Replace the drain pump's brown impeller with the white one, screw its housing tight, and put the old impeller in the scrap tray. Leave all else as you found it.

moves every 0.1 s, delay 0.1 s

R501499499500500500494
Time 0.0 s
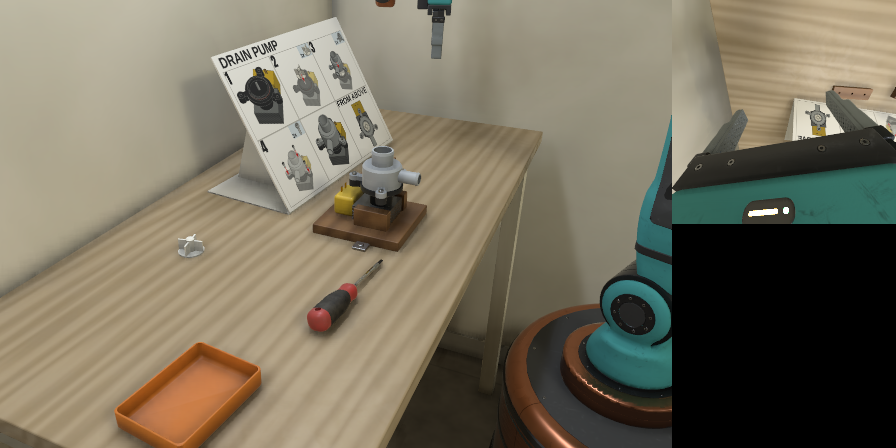C528 R552578597500600500487500401110

R499498495500501500500
R497498489500503501494
R493496476501507502500
R488495461501511503494
R483493446501516504500
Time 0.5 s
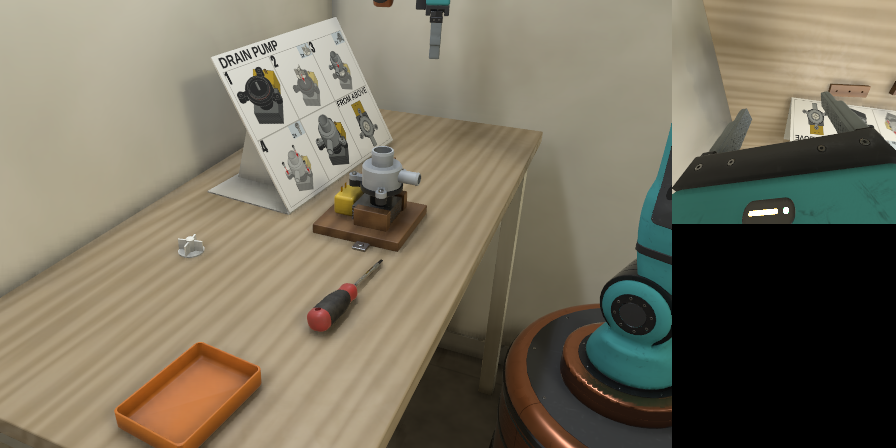C528 R550578591499600500481500402092

R478493434501519504495
R475493427501522505500
R474494423502523505494
R474495421502524505500
R474498421502524505495
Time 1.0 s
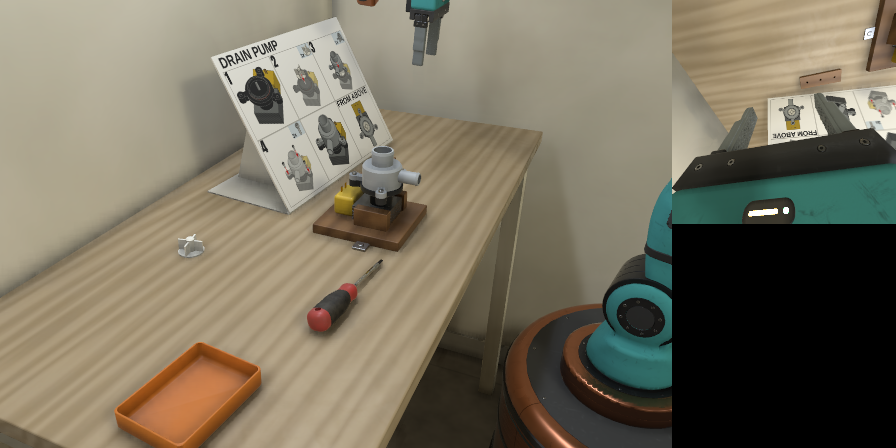C528 R540576564494600504454501411081

R474499421503524506500
R474500421503523505495
R474500422503523505500
R474501422503523505494
R475504423503524505500
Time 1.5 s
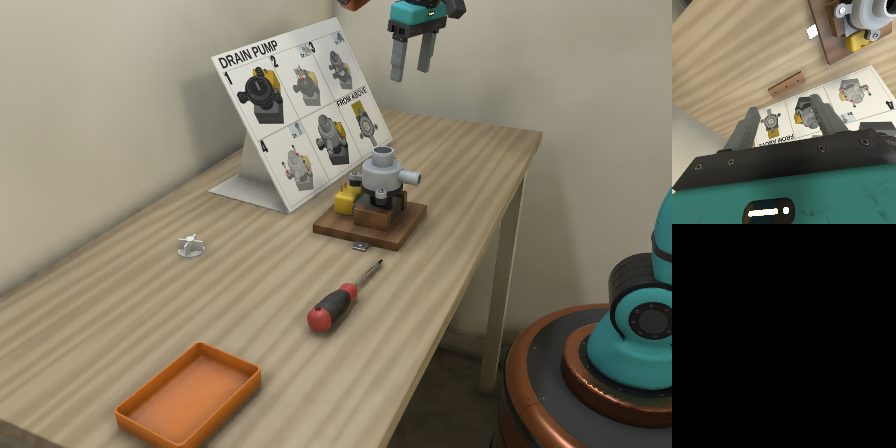C528 R530576534491599512428501431065

R476506422503524504495
R476508422504524504500
R476510422504524503497
R475512423504523503500
R475513423504523502500
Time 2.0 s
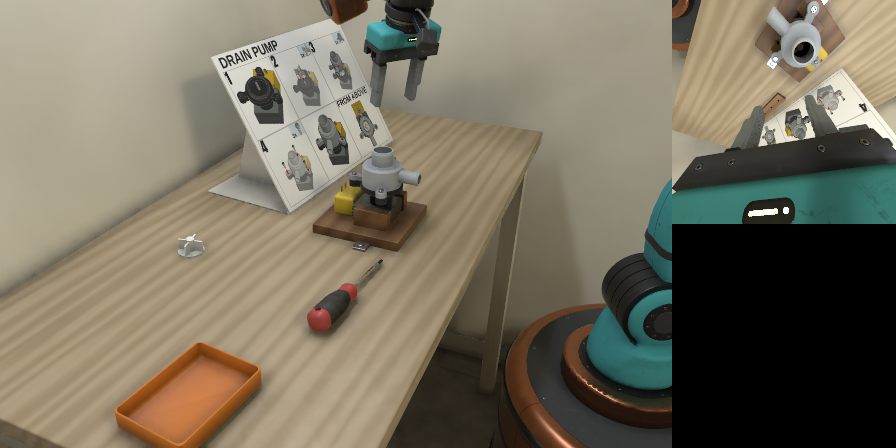C528 R520579504491597521409500458057

R475516424504523502500
R475518424505524501500
R475521425505524501500
R475524425505524501503
R476527426504524501500
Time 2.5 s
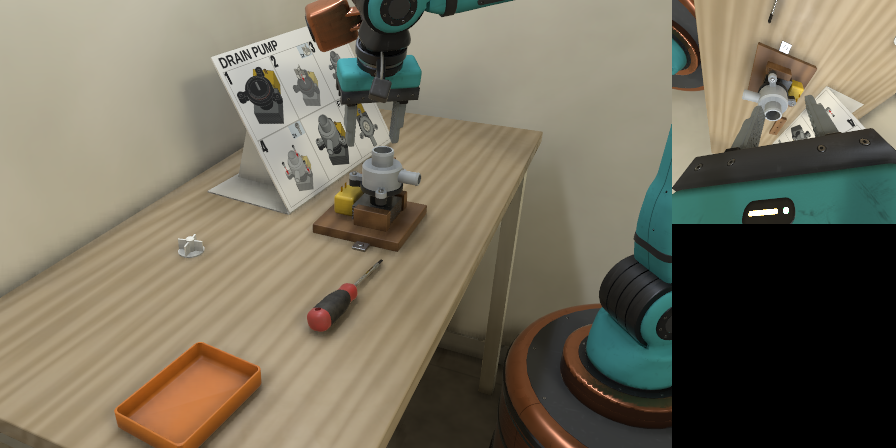C528 R510587474497595530401500489060

R478529427505524500496
R479531428505524499500
R480534429505524499500
R480537430504523499500
R480539431504523499500
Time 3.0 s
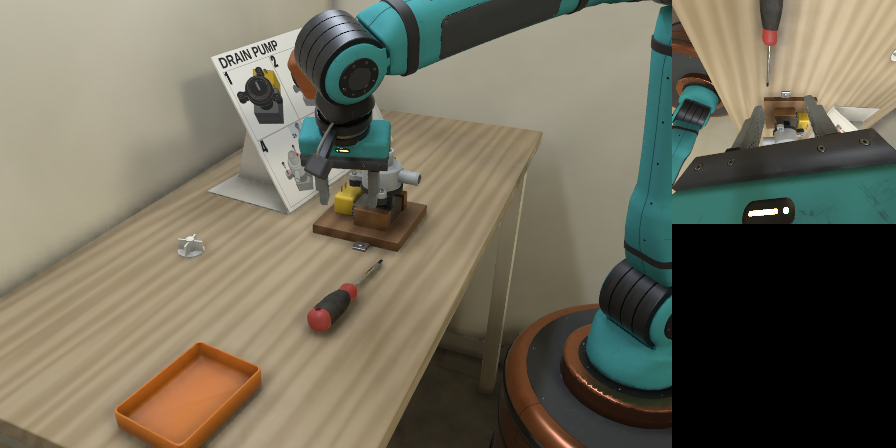C528 R501599446507593536402499521056

R481539436504522498500
R483537442504521498500
R487531454503517498500
R491523467502513498500
R495514480501508499500
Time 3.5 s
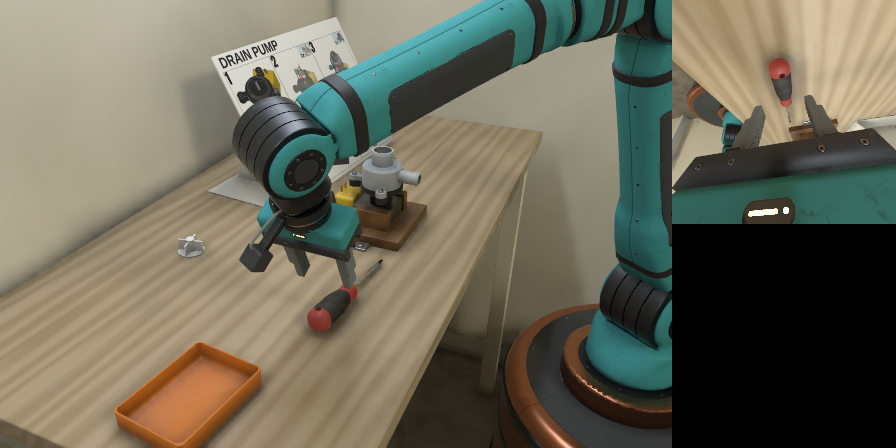C528 R494613424519591537411500546056

R498507490
hold
hold
hold
hold
hold
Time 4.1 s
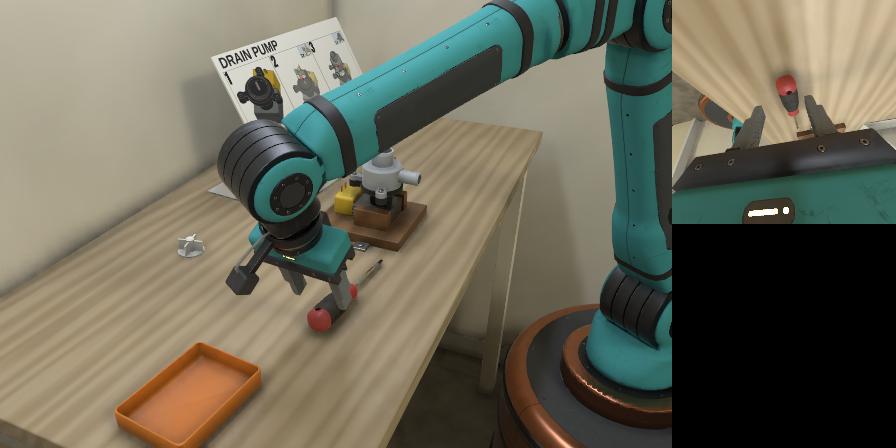C528 R494615421521591537413500549056

R501498501
R501497501
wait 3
R501499501
R501500502
R500502504
R499507506
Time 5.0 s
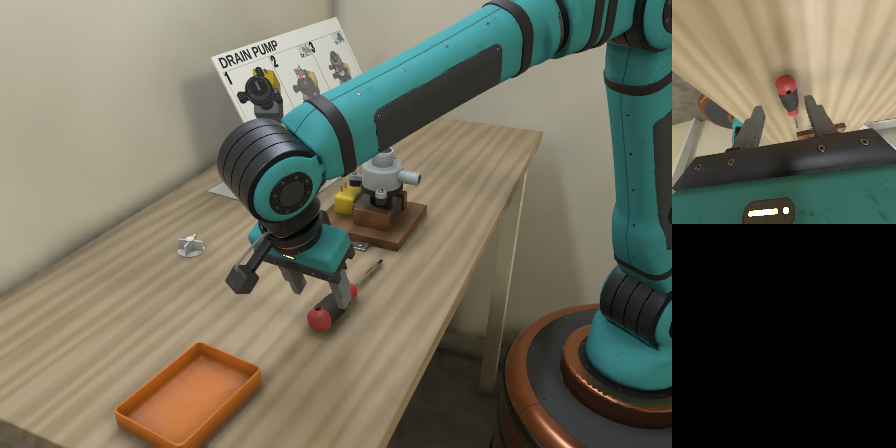C528 R494615422521591537413500549056

R499514508
R501521510
R504525512
R506525512
R507522511
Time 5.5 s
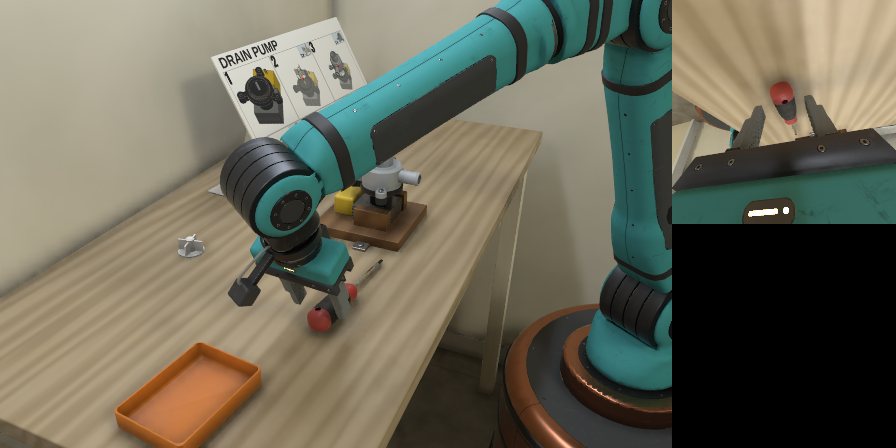C528 R494623425521591537413500549056

R505516509
R504510506
hold
hold
hold
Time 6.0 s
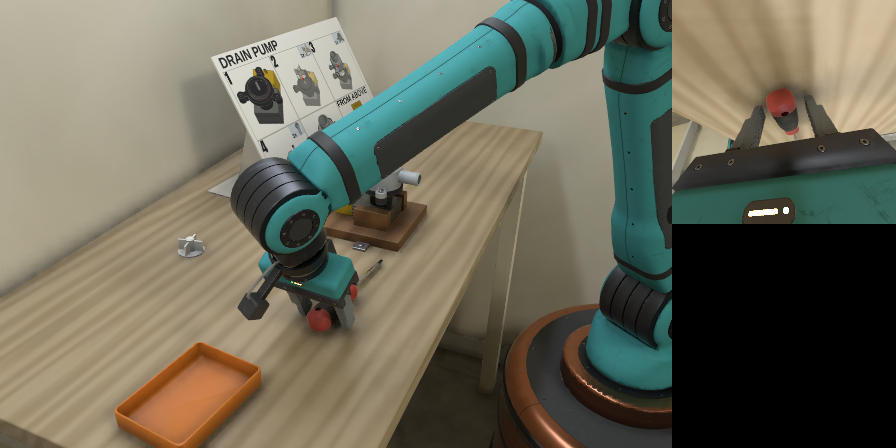C528 R495628428521591537413500549056

R501499501499500500494
hold
R501499501500500500494
hold
R501498500500500500494
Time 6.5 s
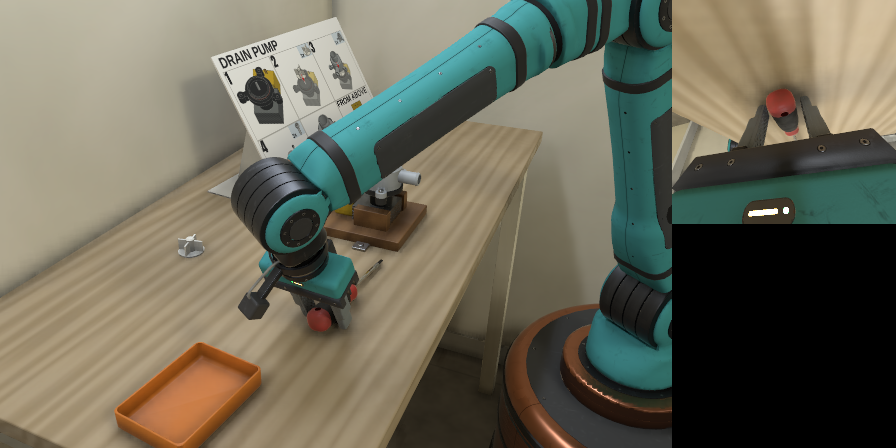C528 R495628428521591537413500549045

hold
R501498501500500500494
hold
R501499501500500500494
hold
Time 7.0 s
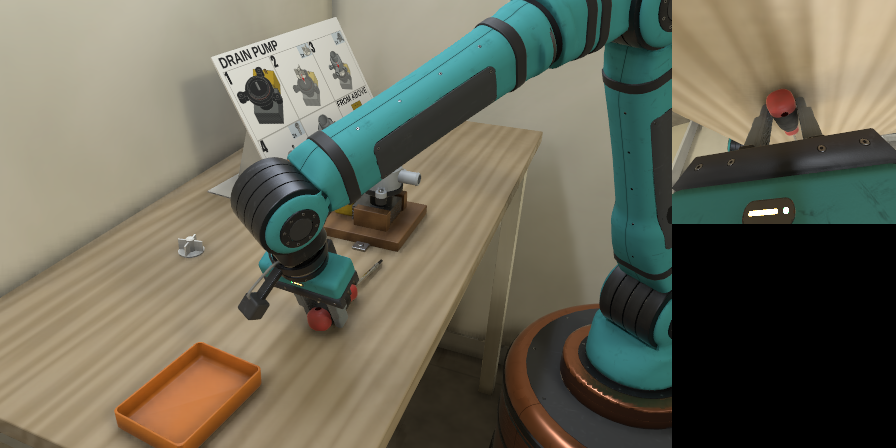C528 R495628428521591537413500549033

R501499501500500500494
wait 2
R501492501497500502500
R502483502493501504500
R505467504487502508500
R509454508482504511500
R514445512477506515500
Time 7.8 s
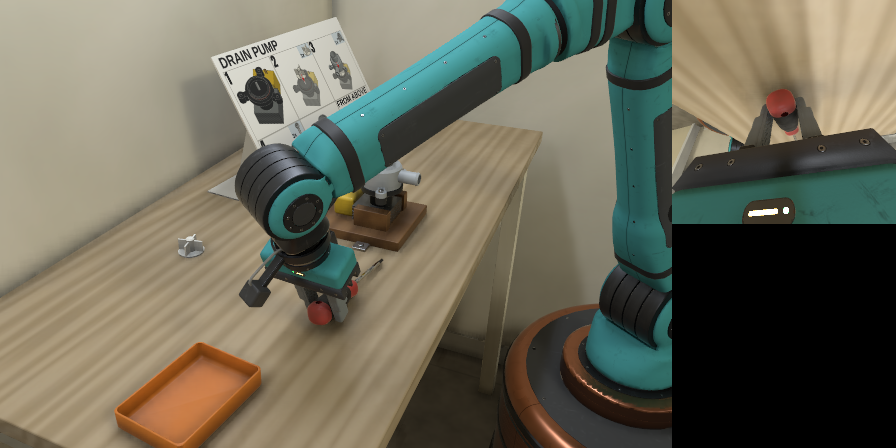C528 R496623428517594529413500550033

R519442517474508517500
R525442523473509518500
R529445527474510518500
R533449532475510519500
R536453535475510520500
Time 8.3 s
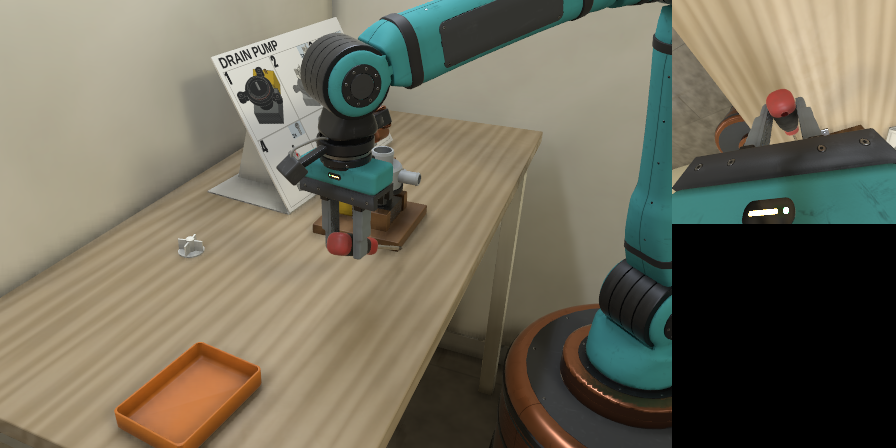C528 R504601436496600494420500560033

R539457537475510521500
R540461539475510522500
R540468540475511524500
R539474540474512527500
R536483536474512528500
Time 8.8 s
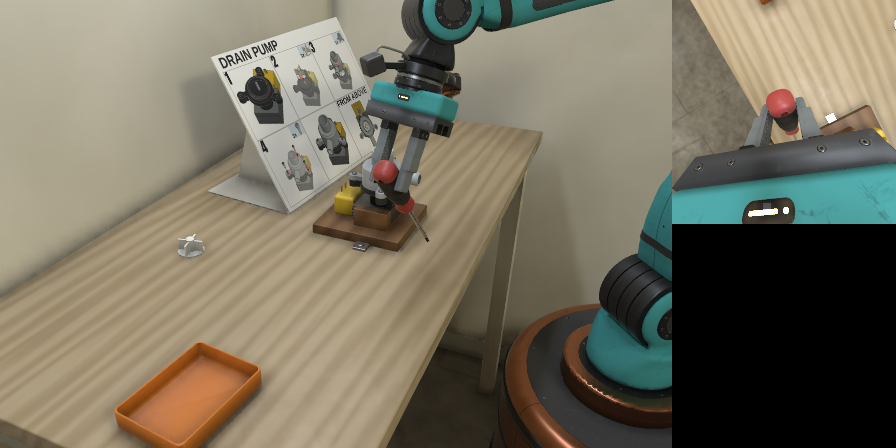C528 R519586450465586463429501570033

R531491531475512528500
R522500522479510526500
R514506516483508522500
R507510510489506515500
R503511506493504509500
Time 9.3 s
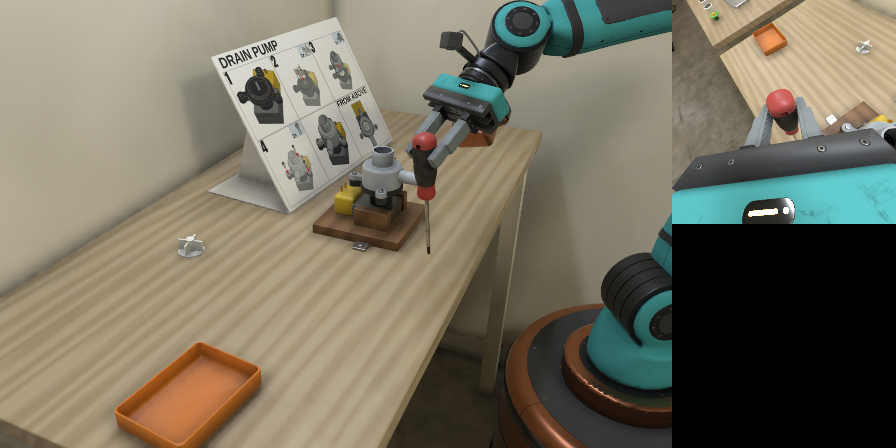C528 R528584460434554448438500579033

R501511503499502502500
R501509501503501496500
R501508500508500489500
R502507500512500483500
R501508500516500479500
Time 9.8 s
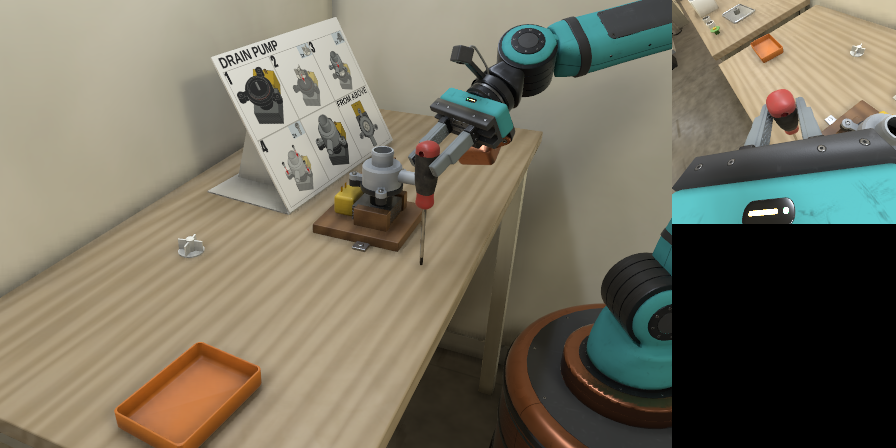C528 R529587461433555450440500580034

R501509501518500477500
R501509501518500476500
R501509502519500475500
R501509503519501474504
R502509503519501474500
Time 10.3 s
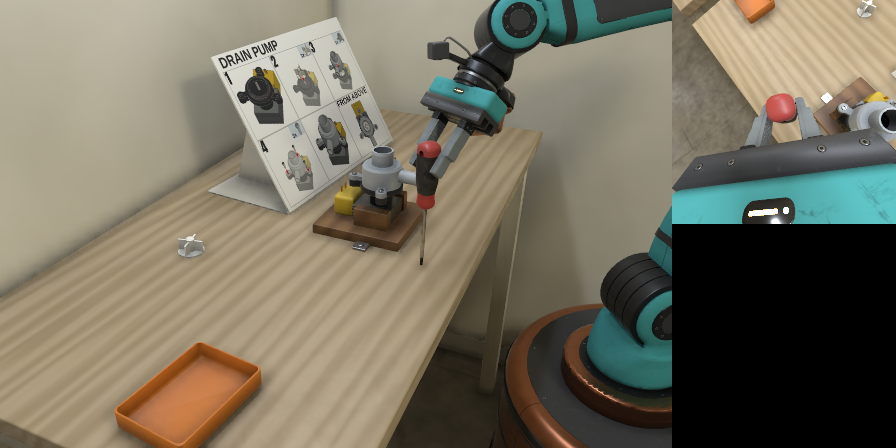C528 R530589461454582465440500580032

R503509503519501474500
R504509503519500474500
R504509503519500474500
R505509503518500475504
R504509503515500479500
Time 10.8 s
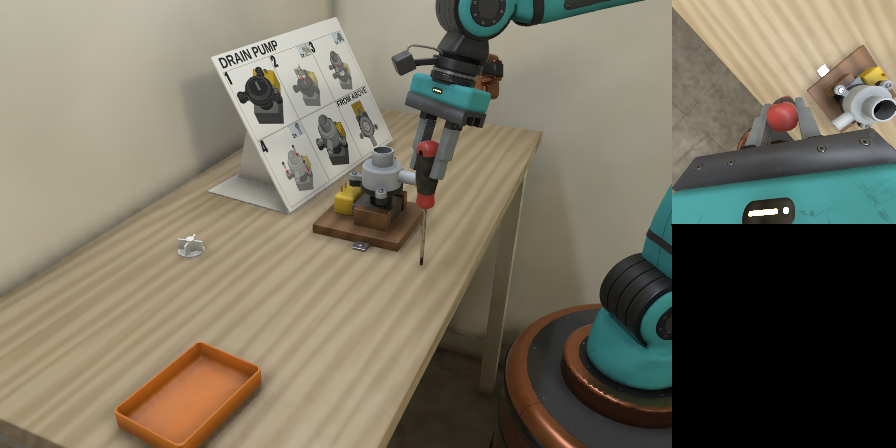C528 R531591462483598487441500580032

R504509503512500484500
hold
R503509501505500494500
hold
R502508501
